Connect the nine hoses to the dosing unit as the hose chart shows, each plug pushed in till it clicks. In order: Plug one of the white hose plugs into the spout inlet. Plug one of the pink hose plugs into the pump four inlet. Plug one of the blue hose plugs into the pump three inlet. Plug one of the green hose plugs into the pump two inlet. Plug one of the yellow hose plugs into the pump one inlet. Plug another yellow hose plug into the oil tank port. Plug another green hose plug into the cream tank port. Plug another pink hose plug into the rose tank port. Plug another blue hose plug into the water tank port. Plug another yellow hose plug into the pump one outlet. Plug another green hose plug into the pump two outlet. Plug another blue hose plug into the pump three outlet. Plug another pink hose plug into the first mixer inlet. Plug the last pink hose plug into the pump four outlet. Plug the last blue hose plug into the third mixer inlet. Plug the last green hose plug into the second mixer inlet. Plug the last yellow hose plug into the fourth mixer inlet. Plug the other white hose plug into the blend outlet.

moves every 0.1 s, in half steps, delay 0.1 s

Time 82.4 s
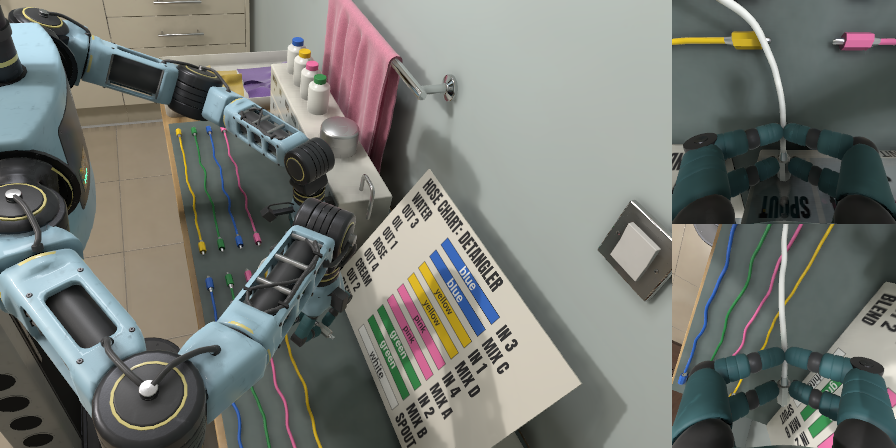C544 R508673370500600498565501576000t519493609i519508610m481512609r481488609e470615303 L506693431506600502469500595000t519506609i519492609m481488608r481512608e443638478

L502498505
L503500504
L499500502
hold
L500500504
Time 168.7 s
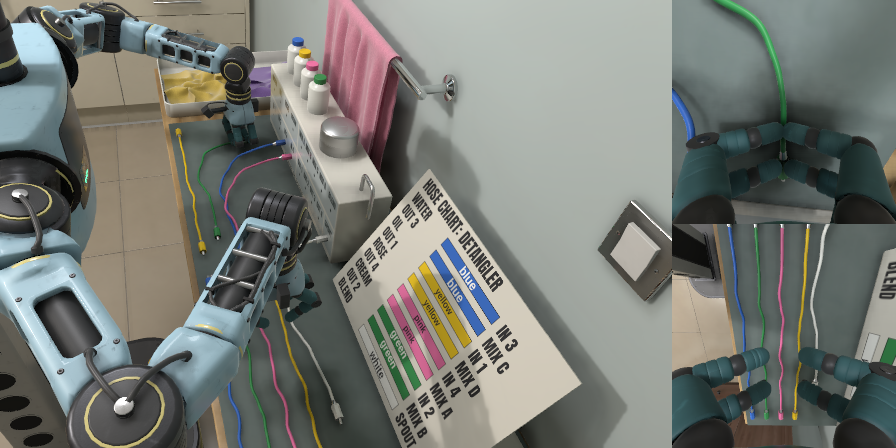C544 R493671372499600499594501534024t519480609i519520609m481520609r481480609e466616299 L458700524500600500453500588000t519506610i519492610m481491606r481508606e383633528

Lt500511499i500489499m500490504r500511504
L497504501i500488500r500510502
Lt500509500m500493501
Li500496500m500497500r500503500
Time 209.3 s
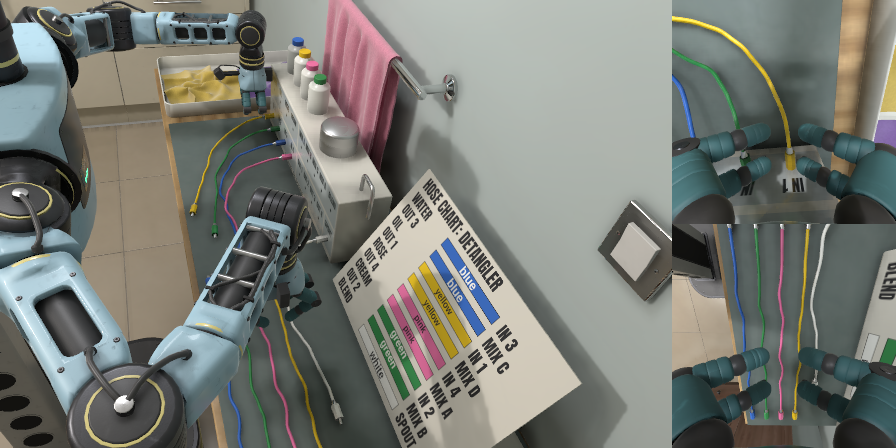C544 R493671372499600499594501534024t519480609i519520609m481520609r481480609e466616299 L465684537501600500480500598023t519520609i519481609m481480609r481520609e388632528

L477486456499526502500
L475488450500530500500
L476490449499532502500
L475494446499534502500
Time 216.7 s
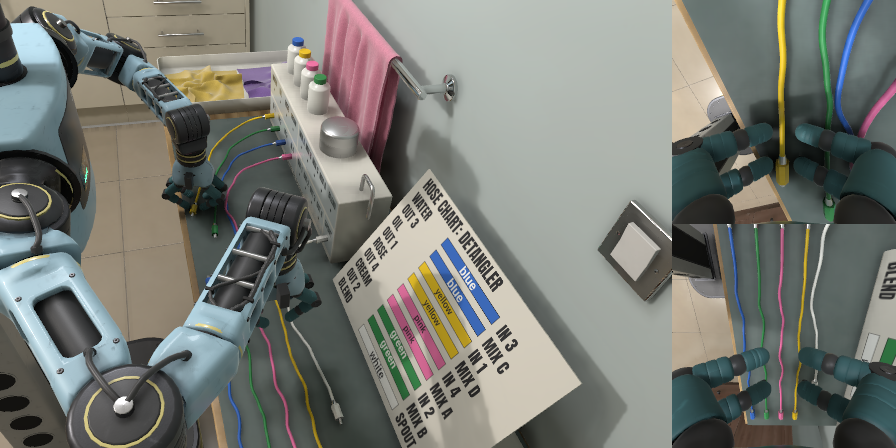C544 R493671372499600499594501534024t519480609i519520609m481520609r481480609e466616299 L443702464499600501600501500016t519516609i519484609m481483609r481516609e392647521

L498500499t500495500i500505500m500505500r500495500
Lt500495500i500505500m500505500r500495500
Lt500495500i500505500m500499500r500500499
Lt500495500i500505500m500499499
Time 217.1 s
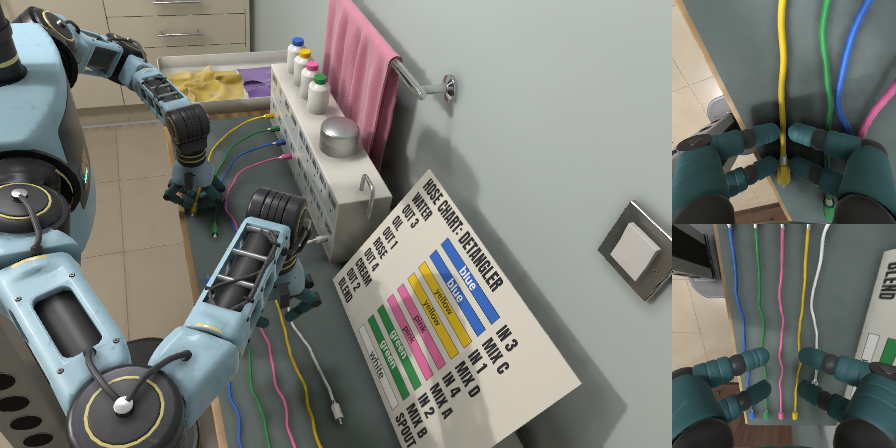C544 R493671372499600499594501534024t519480609i519520609m481520609r481480609e466616299 L443702464499600501600501500005t519510609i519489609m481487610r481513610e392647521

Lt500495500i500505500
Lt500495500i500505500
Lt500499498i500502498m500502499r500499499
Lt500497497i500505496m500505498r500496498
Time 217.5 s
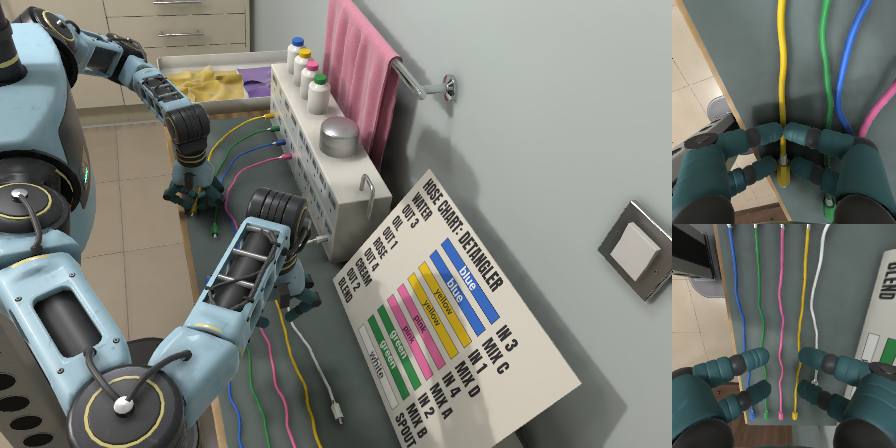C544 R493671372499600499594501534024t519480609i519520609m481520609r481480609e466616299 L443702464499600501600501500000t519507611i519492610m481485609r481514609e392647521

Lt500496496i500506495m500506497r500495497
Lr500495498
hold
L497502501
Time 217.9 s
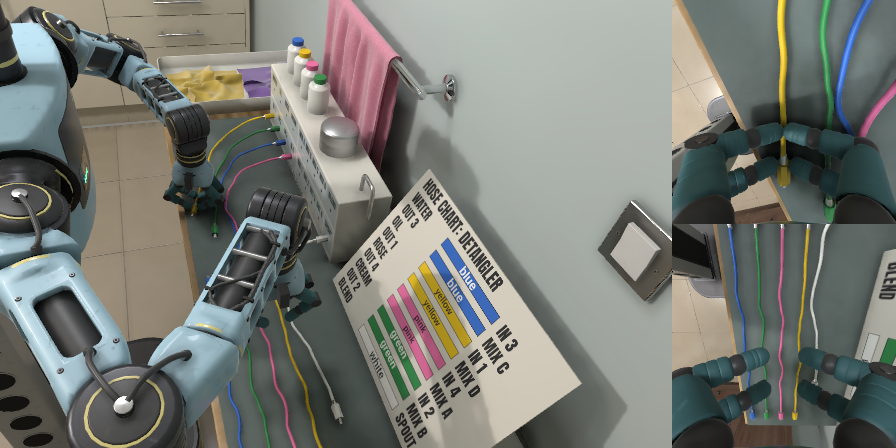C544 R493671372499600499594501534024t519480609i519520609m481520609r481480609e466616299 L443702464499600501600501500000t519507610i519492610m481487609r481512608e392647521

hold
hold
L497494501
L497486501
L499482502
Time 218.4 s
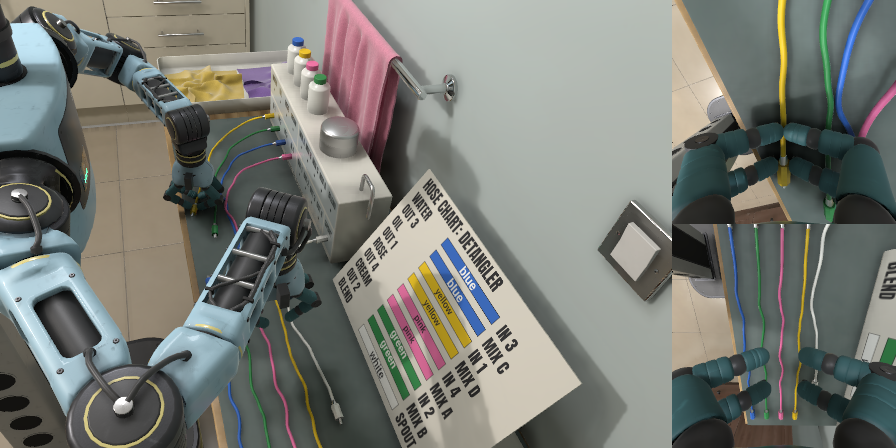C544 R493671372499600499594501534024t519480609i519520609m481520609r481480609e466616299 L443702464499600501600501500000t519507610i519492610m481487609r481512609e392647521

L499480502
L499480502
L497480501
L499482502
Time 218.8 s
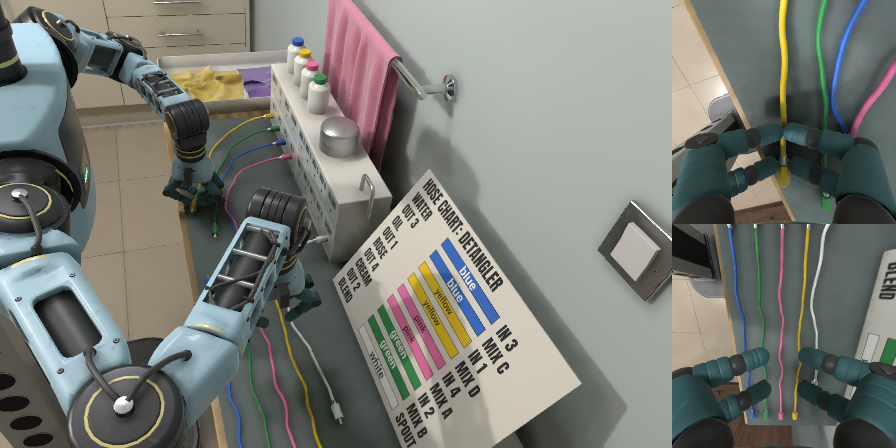C544 R493671372499600499594501534024t519480609i519520609m481520609r481480609e466616299 L443699464500600501600500500000t519507610i519492610m481487609r481512609e393646521

L498484504500498500500
L499484506
L499482506500496500500
L500482509500494500500
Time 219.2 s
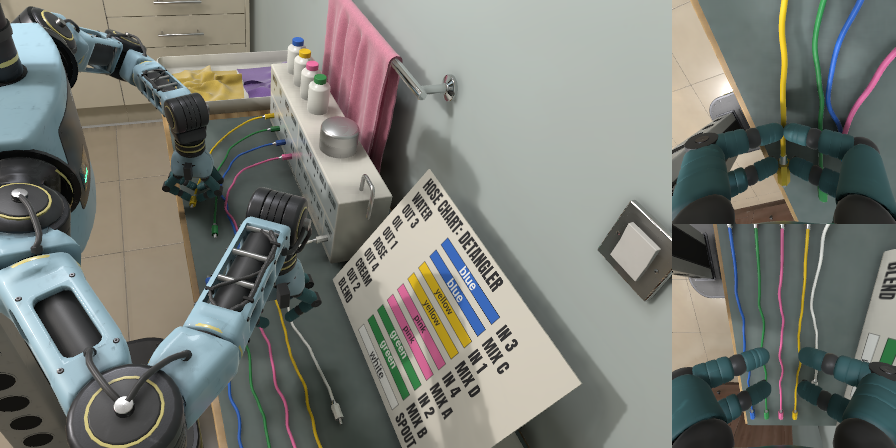C544 R493671372499600499594501534024t519480609i519520609m481520609r481480609e466616299 L443696465500600501600500500000t519507610i519492610m481487609r481512609e393645522

L500480509500492500500
L501480512500490500500
L500478513500488500500
L501478516500486500500
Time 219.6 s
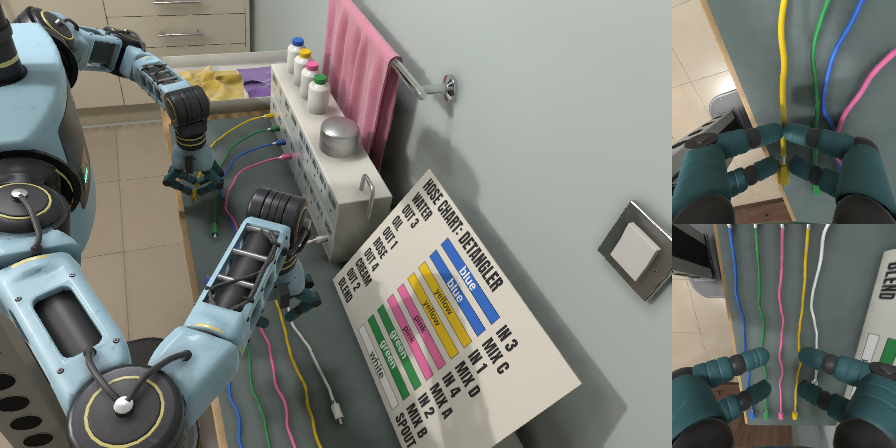C544 R493671372499600499594501534024t519480609i519520609m481520609r481480609e466616299 L443693466500600501600500505000t519507610i519492610m481487609r481512609e393644523

L500478518500482500500
L501478521498478499500
L500478522498476499500
L501476525500472500500
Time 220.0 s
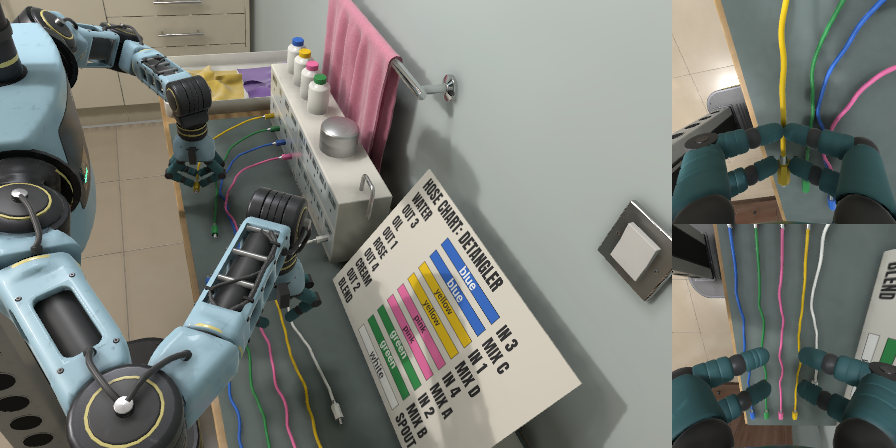C544 R493671372499600499594501534024t519480609i519520609m481520609r481480609e466616299 L444689469500600500599500515000t519507610i519492610m481487609r481512609e391642524

L502476528500470500500
L506476529500466500500
L507476532500464500500
L506478534500462500500
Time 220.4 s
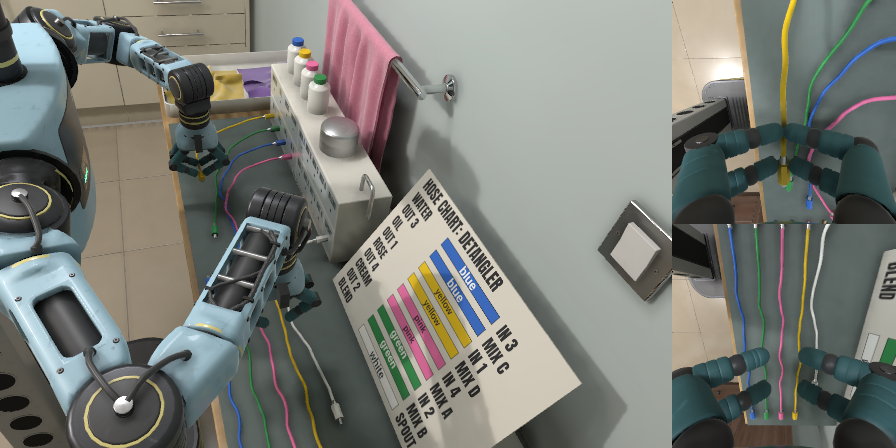C544 R493671372499600499594501534024t519480609i519520609m481520609r481480609e466616299 L445685474500600500595500532000t519507610i519492610m481487609r481512609e389639526

L505478536500462500500
L505480536500462500500
L505482536500462500500
L507484537501462498500
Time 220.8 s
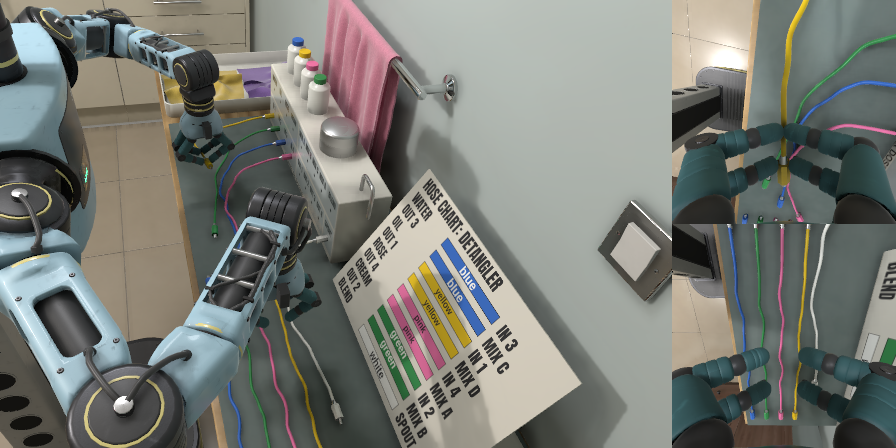C544 R493671372499600499594501534024t519480609i519520609m481520609r481480609e466616299 L446681480500600499585501552000t519507610i519492610m481487609r481512609e386635527

L507488537501462498500
L506488538501462498500
L506490538500460500500
L504490542500458500500
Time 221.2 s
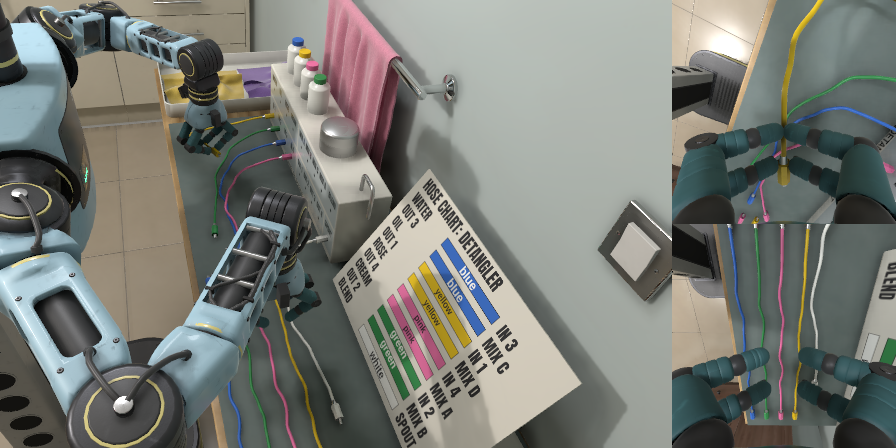C544 R493671372499600499594501534024t519480609i519520609m481520609r481480609e466616299 L447679487501600499571500570000t519507610i519492610m481487609r481512609e383632528

L505492545500456500500
L505492545500456500500
L505492545500454500500
L505490545500454500500
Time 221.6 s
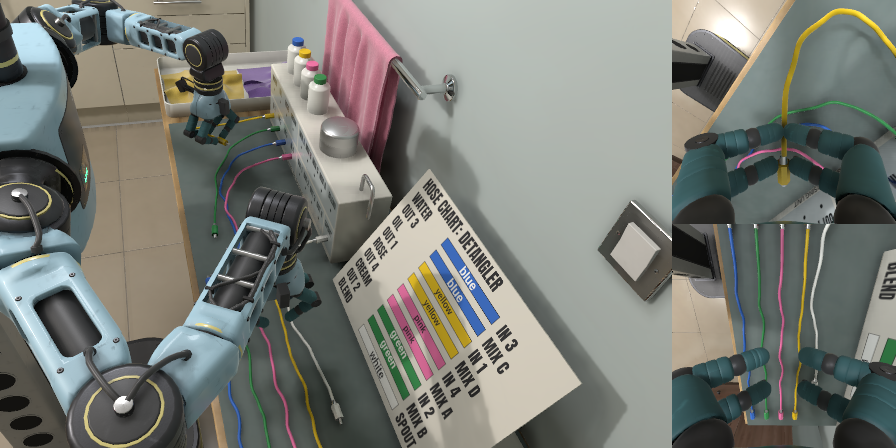C544 R493671372499600499594501534024t519480609i519520609m481520609r481480609e466616299 L448678494500600499551500586000t519507610i519492610m481487609r481512609e380630529

L505490545502452501500
L505490545503454499500
L506492543503456499500
L509492542501458498500
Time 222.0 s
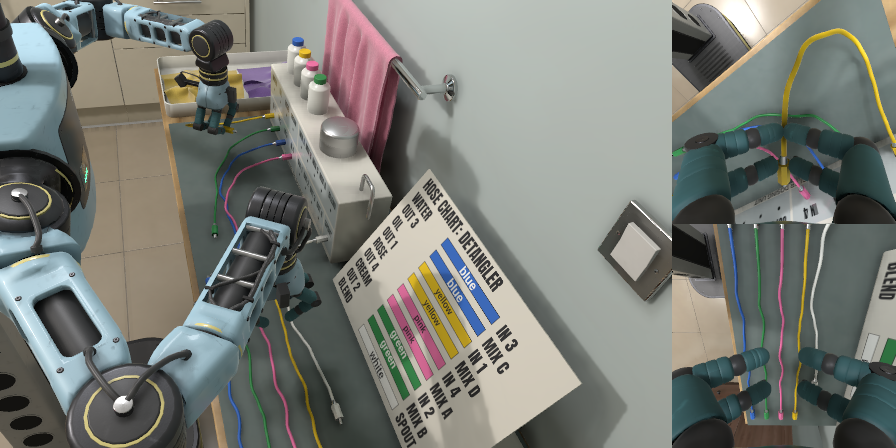C544 R493671372499600499594501534024t519480609i519520609m481520609r481480609e466616299 L450676502500600500525500597000t519507610i519492610m481487609r481512609e379627530

L510494540500460500500
L511494538500462500500
L510494536500464500500
L510494534500468500500
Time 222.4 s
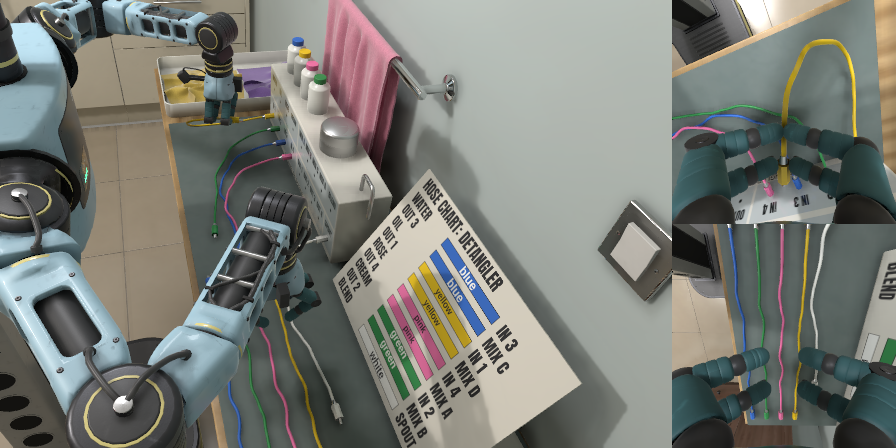C544 R493671372499600499594501534024t519480609i519520609m481520609r481480609e466616299 L451675509501600500501500600000t519507610i519492610m481487609r481512609e378626530

L512494530501470498500
L514496527501474498500i500505497
L515496525501478498500
L516496523502482501500
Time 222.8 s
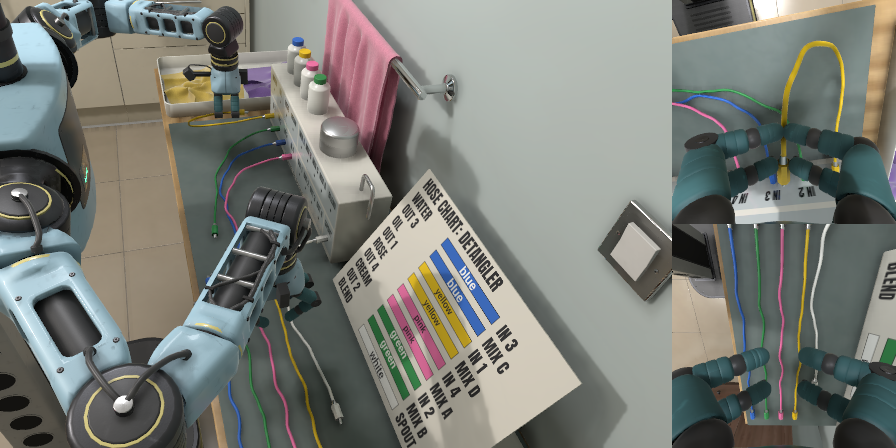C544 R493671372499600499594501534024t519480609i519520609m481520609r481480609e466616299 L453674515501600500482501598000t519507610i519492610m481487609r481512609e379627530

L516496521502484501500
L516498517500488500500
L517498515501490498500
L516498512501492498500
